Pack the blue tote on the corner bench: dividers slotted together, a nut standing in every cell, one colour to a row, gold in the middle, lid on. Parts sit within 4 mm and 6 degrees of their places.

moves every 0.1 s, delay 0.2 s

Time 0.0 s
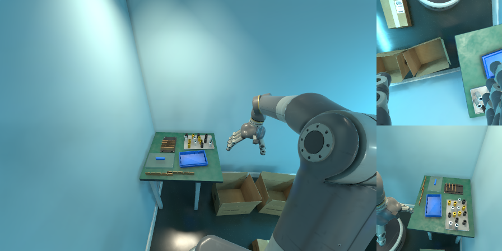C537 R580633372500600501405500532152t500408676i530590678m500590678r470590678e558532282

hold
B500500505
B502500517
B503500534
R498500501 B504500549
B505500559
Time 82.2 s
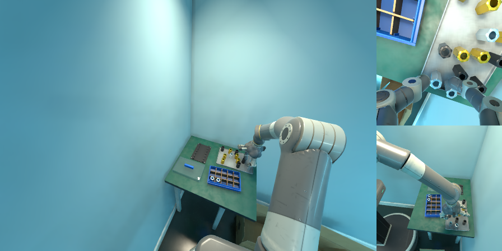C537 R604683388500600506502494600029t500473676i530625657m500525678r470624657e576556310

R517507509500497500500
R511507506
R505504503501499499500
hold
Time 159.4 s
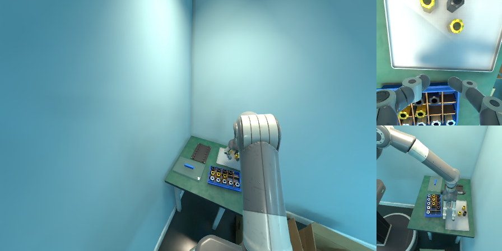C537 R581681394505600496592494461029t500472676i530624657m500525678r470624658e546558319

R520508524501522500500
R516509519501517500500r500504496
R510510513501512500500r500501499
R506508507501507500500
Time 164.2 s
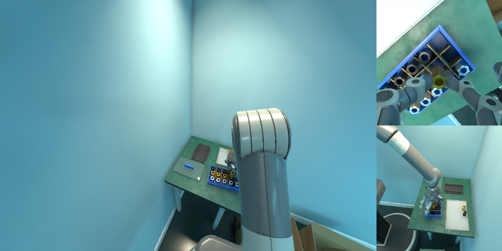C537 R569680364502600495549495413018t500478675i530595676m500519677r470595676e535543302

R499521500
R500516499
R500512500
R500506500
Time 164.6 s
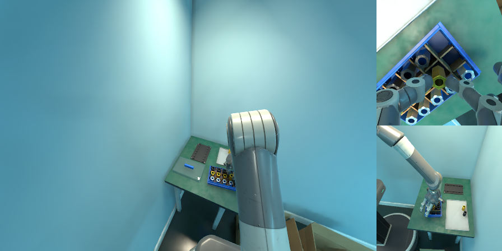C537 R569689364502600492549492413018t500478675i530595676m500519677r470595676e535548308

hold
hold
Rt500506498m500491497
Rt500501500m500499500
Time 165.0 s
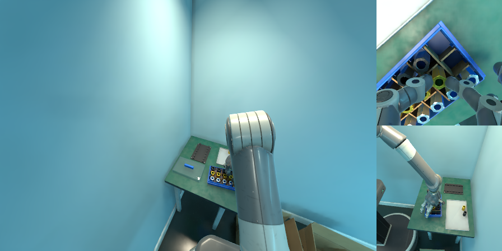C537 R569692364502600493549493413018t500478675i530595676m500519677r470595676e535550310

Rt500498500m500501500
Rt500497500m500502500
Rt500497500m500502500
hold
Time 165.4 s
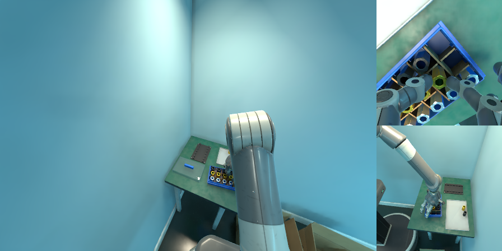C537 R569692364502600493549493413021t500477676i530595676m500521678r470595676e535550310

hold
Rt500499500i500511494m500501500r500511494
R501495500t500498500i500517491m500502500r500517491
R501486502i500517490r500517490
R503480511501500499500i500515490r500516489
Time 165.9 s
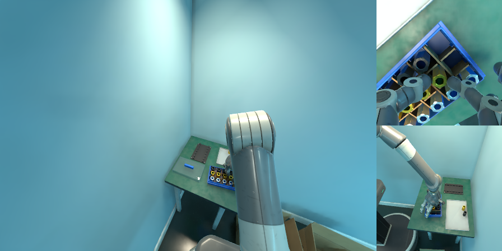C537 R569692364502600493549493413026t500474676i530597675m500523678r470597675e535550310

R506481526501501498500i500513490r500514490
R509486540501501498500i500510492r500511492
R512490551502501497500i500507495
R515493555502502497500r500502498
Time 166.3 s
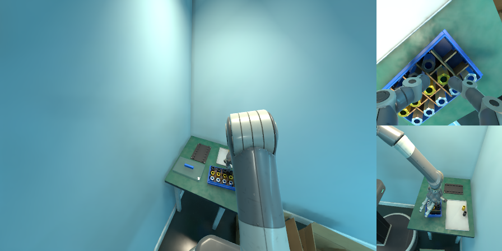C537 R570684370504600494548493413029t500473676i530617663m500525678r470618662e534549309

R515496555502502497500
R514500553503501497500r500502498
R512503550503501497500r500503497
R512504546503501497500
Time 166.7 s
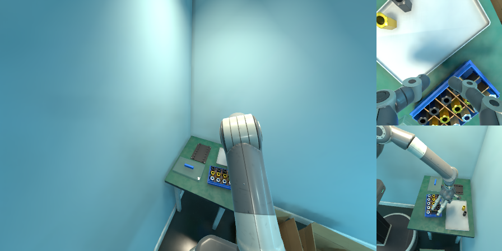C537 R576681393508600496546492411029t500472676i530625657m500525678r470622659e535560320

R511505540503501497500
R510506533r500504496
R507507527503500499500
R505508521503500499500
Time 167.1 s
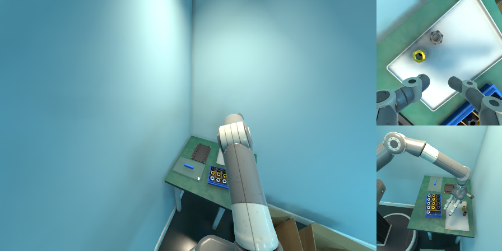C537 R582682414512599498544493410029t500472676i530624657m500525678r470622660e538575330

R503508515502500499500
R503506509501501499500
hold
hold
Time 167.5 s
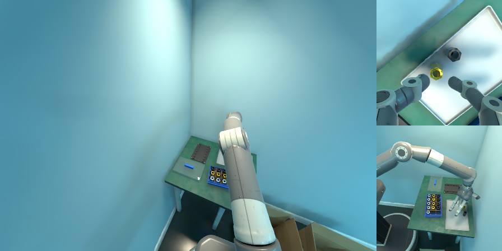C537 R584686424514599500543494410029t500472676i530624657m500525678r470622659e541585335

hold
R499500500
hold
R500501500
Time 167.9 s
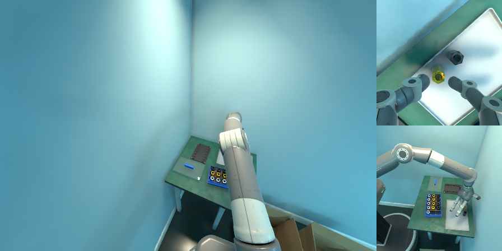C537 R584686425514599500543494410029t500472676i530624657m500525678r470622659e542586336

R501507499500501500500
R501513499500502500500
R501514499
R500511500
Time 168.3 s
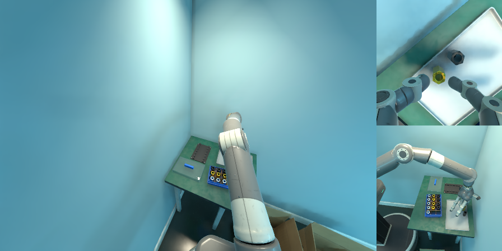C537 R584688425514599500542494410029t500472676i530624657m500525678r470622659e542586336

R500506500
hold
hold
Rt500504500m500496500r500503497
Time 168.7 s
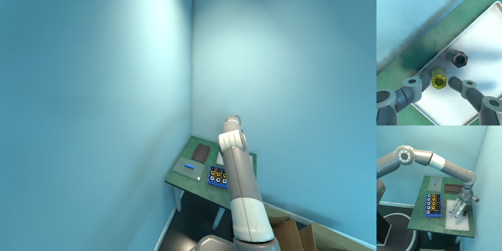C537 R584693424514599500541494409029t500472676i530624657m500525678r470622659e542589337

Rt500505500m500495500
Rm500495500
Rt500505500m500495500r500503497
R500498499t500502499m500497499
R500489499t500506498i500498502m500490496r500501499
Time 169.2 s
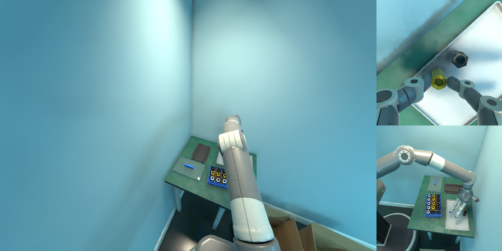C537 R584693424514599500541494409022t500476676i530624657m500521678r470621660e542589337

R500477498t500511496i500494505m500482493r500497502
R499469488t500513495i500492507m500480492r500494505
R498468475500499500500t500514495i500492506m500480492r500493505
R496475462i500492506r500495503e490454474
